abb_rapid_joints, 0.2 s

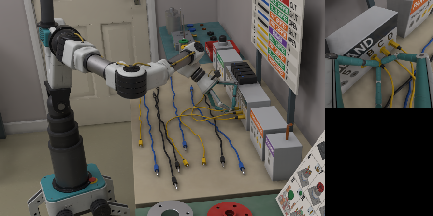R joints 80 77 -75 109 -144 82 41, 619 -536 36, 51 -55 -66, -83 -10 -56, 9, tips 0 -6 162, 12 6 166, -12 6 166. Torso joints 251. Base. Camera -250 -1906 877, 33 83 -45, 91 -40 -6
MoveAbsJ [79.7,76.6,-75.2,109.3,-143.5,81.5,41.3], vmax, fine, tool0;
g_MoveTo 9.0;
Set_thumb [0.0,-6.2,161.9];
Set_index [12.4,5.9,165.9];
Set_middle [-11.6,5.7,165.9];
Set_torso [251.1];
Set_base [0.0,0.0,0.0];

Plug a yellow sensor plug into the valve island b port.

MoveAbsJ [79.7,76.4,-75.1,108.8,-143.5,81.4,41.1], vmax, fine, tool0;
g_MoveTo 0.0;
Set_thumb [0.0,-7.1,163.9];
Set_index [-4.6,1.9,156.9];
Set_middle [6.4,2.7,156.0];
Set_base [0.0,0.1,0.0];
